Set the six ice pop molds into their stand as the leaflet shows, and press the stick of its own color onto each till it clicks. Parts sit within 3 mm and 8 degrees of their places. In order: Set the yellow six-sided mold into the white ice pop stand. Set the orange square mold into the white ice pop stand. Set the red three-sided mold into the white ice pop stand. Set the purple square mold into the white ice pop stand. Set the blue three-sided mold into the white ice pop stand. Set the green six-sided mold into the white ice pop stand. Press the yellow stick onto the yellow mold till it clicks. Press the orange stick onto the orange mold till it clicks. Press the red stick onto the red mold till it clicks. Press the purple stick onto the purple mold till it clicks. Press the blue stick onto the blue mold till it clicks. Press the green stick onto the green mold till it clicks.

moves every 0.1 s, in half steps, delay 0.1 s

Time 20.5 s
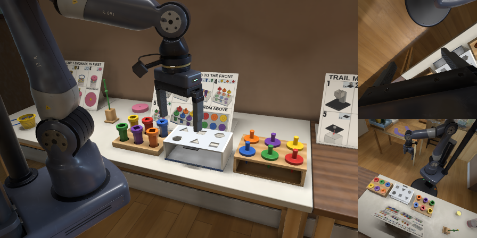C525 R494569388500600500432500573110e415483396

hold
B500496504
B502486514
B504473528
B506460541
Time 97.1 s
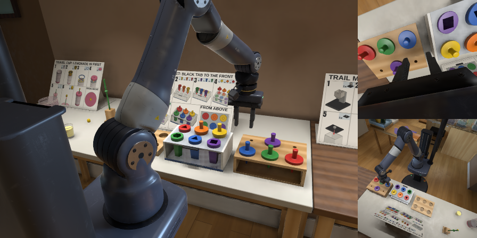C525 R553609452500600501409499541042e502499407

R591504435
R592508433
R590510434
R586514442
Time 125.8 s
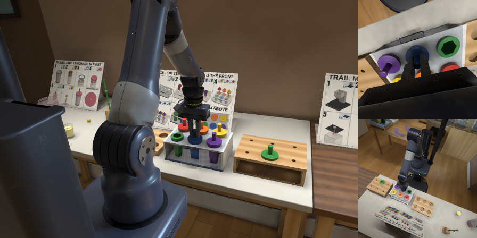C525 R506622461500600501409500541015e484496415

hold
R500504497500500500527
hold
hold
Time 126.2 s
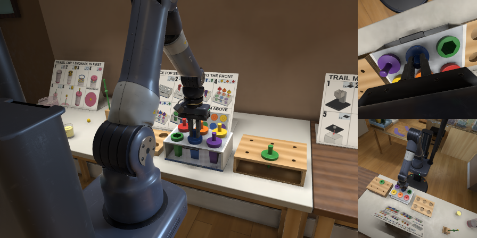C525 R506622461500600500409500541020e484496415

hold
hold
hold
R500486497
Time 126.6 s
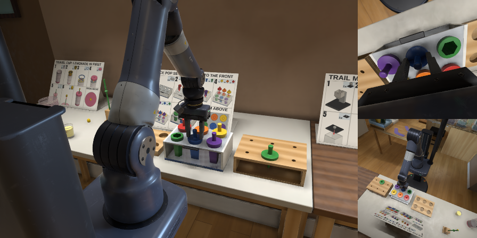C525 R506622461500600500409500541042e484496415

R500462497
R514440492
R537430486
R559444476
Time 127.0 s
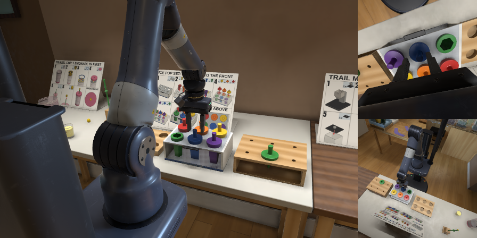C525 R508613460500600500409500541042e482493410

R579470469
R593488464
R596498462
R595500460
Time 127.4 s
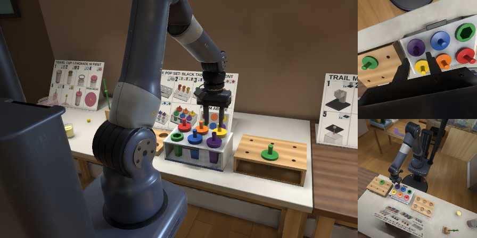C525 R526607454499600500409499541042e487492404

R591502458
R589502459
R590502464
R593502464
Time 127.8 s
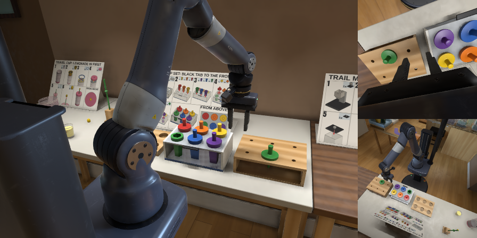C525 R546607445499600500409499541042e496494402

R592508463
R584518463
R572530470
R552536479
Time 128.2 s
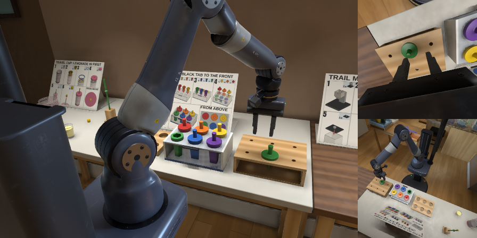C525 R565610437499600500409499541042e507500401

R527534490
R508524497
hold
R499500498
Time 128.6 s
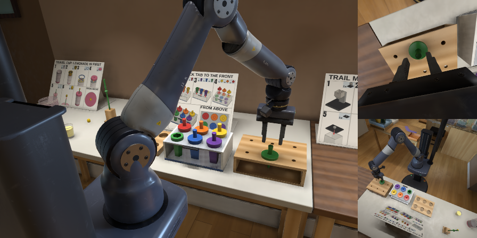C525 R570617436499600500409499541042e514505402

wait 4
R497498500
hold
hold
hold
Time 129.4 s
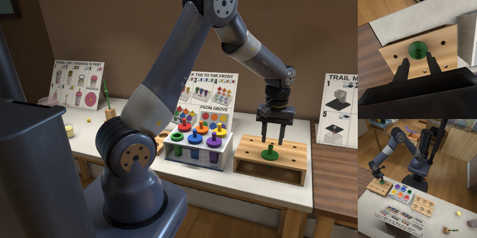C525 R570617435500600500409500541042e514504402

R498524501
R498546504
R498552504
R497540502
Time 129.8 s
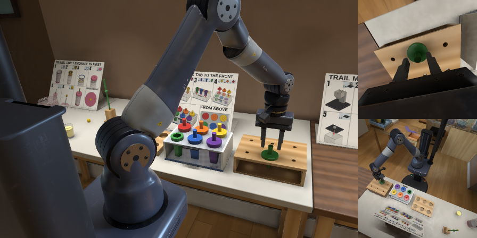C525 R570623436499600500409499541042e516507403

R497524500
hold
hold
R499498498500500500465
hold
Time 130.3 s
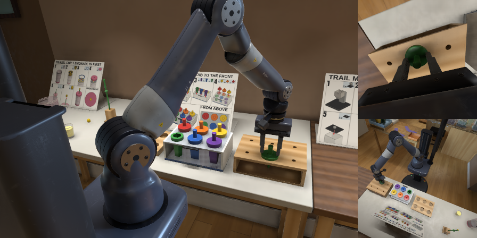C525 R570628436500600500409500541042e519510405

hold
hold
hold
hold
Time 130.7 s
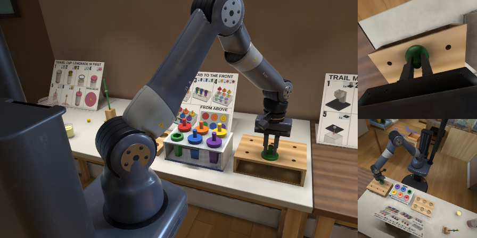C525 R570628436500600500409500541016e519510405

hold
hold
R500472500
R501440502
R497412502
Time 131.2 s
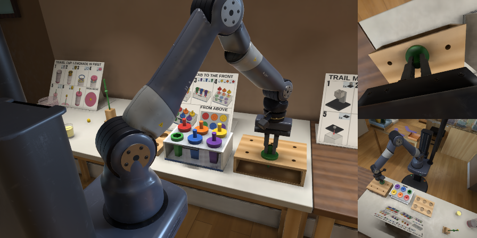C525 R570626436499600500409500541015e518509404

R489400505
R468402514
R444418521
R421440528
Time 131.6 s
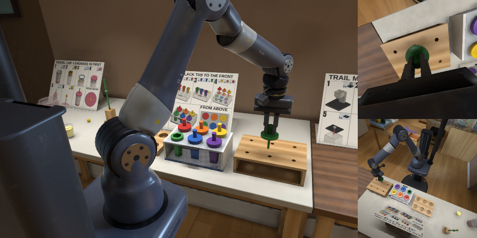C525 R567606438500600500409500541015e508500400

R409460532500500500500
R402476535
R398486537
R397492539
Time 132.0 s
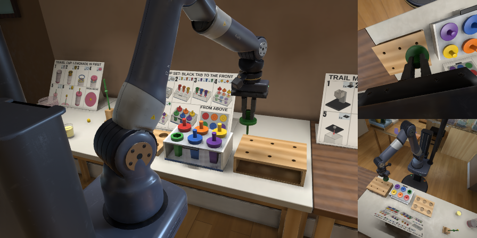C525 R548596445501600500409500541015e494492398

R396496541
R395498543
R394500541
R394500538
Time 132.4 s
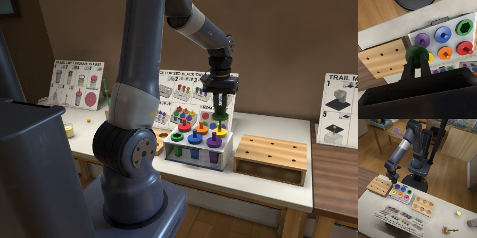C525 R526595454501600500409501541015e483489398

R397502539
R400504536
R402510535
R415524533
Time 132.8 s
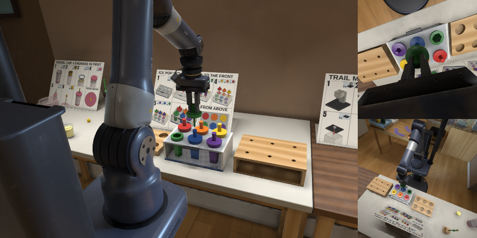C525 R503596463501600500409501541015e475488400

R433538527
R460542517
R482538506
R496520501
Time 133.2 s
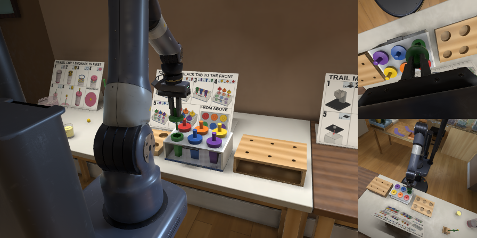C525 R488603469500600500409500541015e472490406

R500506500
hold
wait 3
R503498498
hold
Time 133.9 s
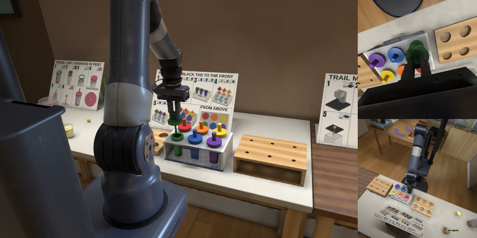C525 R488605469500600500409500541015e472491408

hold
R500500497
hold
R502502499
R502518499504500499500
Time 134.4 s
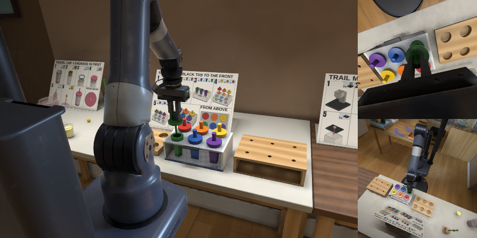C525 R488606469500600500409500541015e472490407

R502536496508500497500
R501548494508500497500
R499548496508500497500
R499540496508500497500
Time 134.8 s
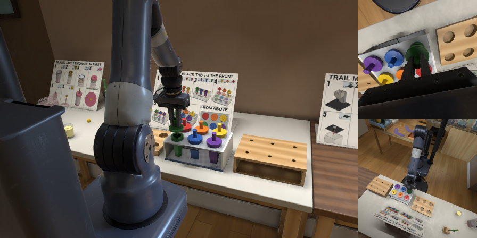C525 R488614468502600505409500541015e473492410

R502526496506500498500
R502512496503500498500
hold
hold
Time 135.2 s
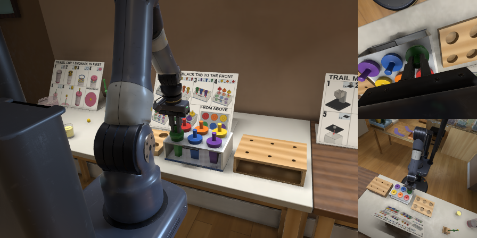C525 R488619468504600508409500541015e474493413

hold
R500504500
R501508502
R502506503
R502502503
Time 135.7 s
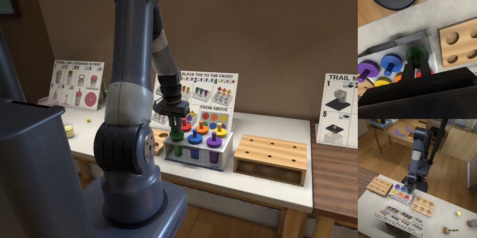C525 R488620468504600508409500541015e474494414

R502500506
R502502506
R502504503
R502506503498500501500
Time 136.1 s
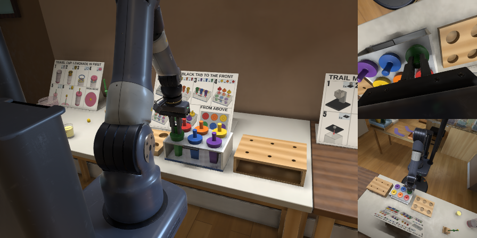C525 R489620469504600507409500541015e474495415

R502506503497500502500
R503508500495500504500
R503508500492500503500
R502508499492500503500
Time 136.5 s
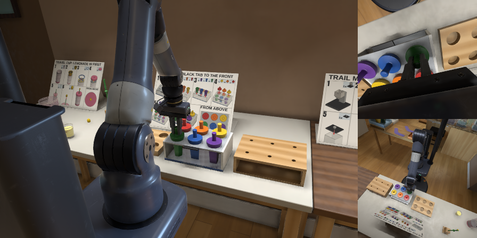C525 R489621469501600504409500541015e475496417

hold
hold
R500508500500500500527
hold
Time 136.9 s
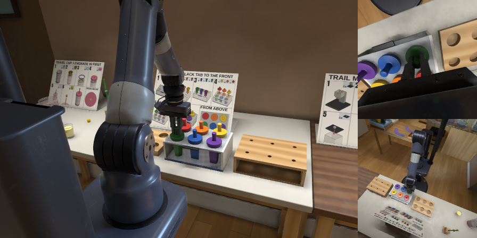C525 R489622469500600500409500541015e476497419

hold
hold
hold
hold
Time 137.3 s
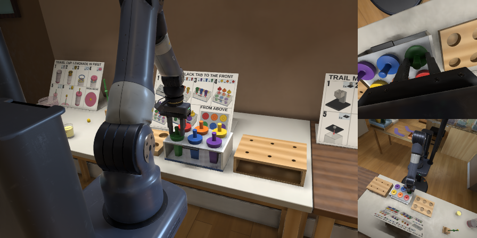C525 R489623469500600500409500541042e476497419

R502496499
R502476499
R503450498
R512426489
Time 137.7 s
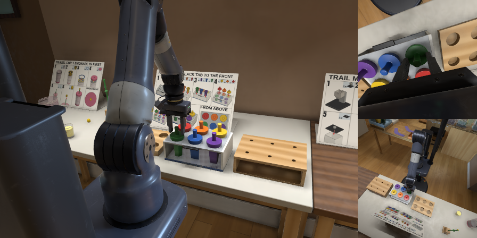C525 R489619470500600500409500541042e475496418

R522416476500500500528
R538424460
R550440443
R560458433
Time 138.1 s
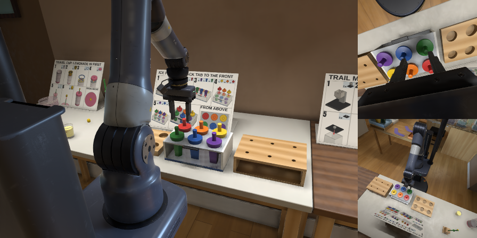C525 R495603463500600501409500541056e474489405

R567470429
R567486426
R568496423
R573498424
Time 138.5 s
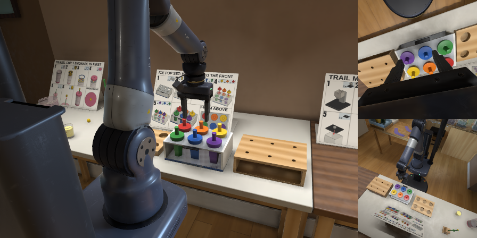C525 R509598448499600501409499541070e475486392

R574496426
R567498433
R556500441
R542500456
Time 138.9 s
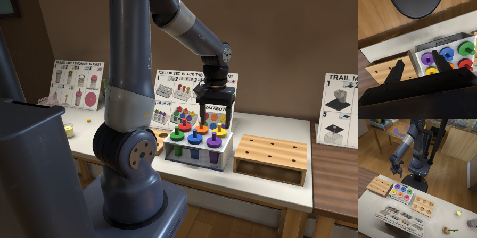C525 R523597433499600501409499541070e478485387

R528500470
R512500486
R504500495
hold
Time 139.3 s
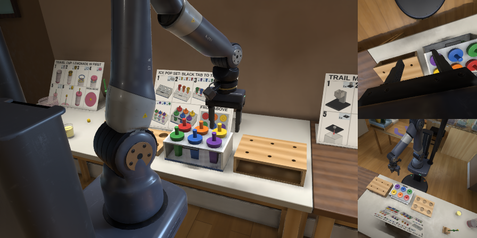C525 R528597428500600500409500541070e479485385

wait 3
R498500501
hold
R500500500
hold
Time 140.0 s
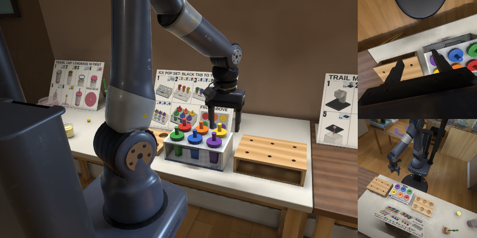C525 R528597428500600500409500541070e479485385

hold
hold
hold
hold
